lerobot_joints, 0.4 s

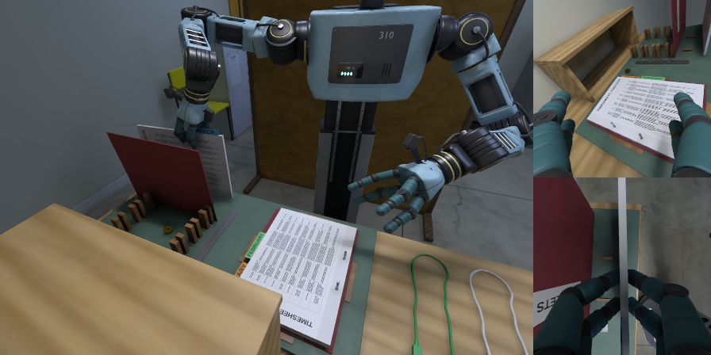R joints 51 107 -58 132 -102 93 40, 300 -474 200, -7 -36 -93, -98 20 0, 0, tips 18 -7 130, 19 10 131, -19 10 130, -19 -6 131. L joints 23 32 -37 110 -108 46 -143, 497 -12 184, 36 -85 -39, -91 -24 -33, 112, tips 18 66 131, 19 -66 131, -19 -66 131, -19 66 131. Torso joints 746. Base. Camera 901 -129 519, -80 -17 -57, -18 98 -5
{"right_j1.pos": 51.2, "right_j2.pos": 107.1, "right_j3.pos": -57.7, "right_j4.pos": 131.9, "right_j5.pos": -102.5, "right_j6.pos": 92.8, "right_j7.pos": 40.3, "right_grip.pos": 0, "right_thumb_x.pos": 18.4, "right_thumb_y.pos": -6.6, "right_thumb_z.pos": 130.0, "right_index_x.pos": 18.6, "right_index_y.pos": 9.6, "right_index_z.pos": 131.1, "right_middle_x.pos": -18.6, "right_middle_y.pos": 9.9, "right_middle_z.pos": 130.3, "right_ring_x.pos": -18.6, "right_ring_y.pos": -6.3, "right_ring_z.pos": 130.6, "left_j1.pos": 23.4, "left_j2.pos": 32.0, "left_j3.pos": -36.6, "left_j4.pos": 109.8, "left_j5.pos": -107.8, "left_j6.pos": 45.9, "left_j7.pos": -143.4, "left_grip.pos": 100, "left_thumb_x.pos": 18.3, "left_thumb_y.pos": 65.7, "left_thumb_z.pos": 131.4, "left_index_x.pos": 18.6, "left_index_y.pos": -65.9, "left_index_z.pos": 131.4, "left_middle_x.pos": -18.6, "left_middle_y.pos": -65.9, "left_middle_z.pos": 131.3, "left_ring_x.pos": -18.6, "left_ring_y.pos": 66.3, "left_ring_z.pos": 131.2, "t1.pos": 745.6, "forward.pos": 0.0, "left.pos": 0.0, "turn_left.pos": 0.0}

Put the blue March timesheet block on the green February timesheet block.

{"right_j1.pos": 59.1, "right_j2.pos": 107.4, "right_j3.pos": -49.6, "right_j4.pos": 133.4, "right_j5.pos": -87.3, "right_j6.pos": 101.3, "right_j7.pos": 36.2, "right_grip.pos": 0, "right_thumb_x.pos": 18.5, "right_thumb_y.pos": 19.5, "right_thumb_z.pos": 112.9, "right_index_x.pos": 18.6, "right_index_y.pos": -30.7, "right_index_z.pos": 98.5, "right_middle_x.pos": -18.6, "right_middle_y.pos": -28.3, "right_middle_z.pos": 100.7, "right_ring_x.pos": -18.6, "right_ring_y.pos": 32.8, "right_ring_z.pos": 98.1, "left_j1.pos": 23.4, "left_j2.pos": 32.1, "left_j3.pos": -36.6, "left_j4.pos": 109.9, "left_j5.pos": -107.9, "left_j6.pos": 45.9, "left_j7.pos": -143.2, "left_grip.pos": 100, "left_thumb_x.pos": 18.3, "left_thumb_y.pos": 65.7, "left_thumb_z.pos": 131.4, "left_index_x.pos": 18.6, "left_index_y.pos": -65.5, "left_index_z.pos": 131.6, "left_middle_x.pos": -18.6, "left_middle_y.pos": -65.5, "left_middle_z.pos": 131.5, "left_ring_x.pos": -18.6, "left_ring_y.pos": 66.2, "left_ring_z.pos": 131.2, "t1.pos": 745.4, "forward.pos": 0.0, "left.pos": -0.1, "turn_left.pos": 0.0}
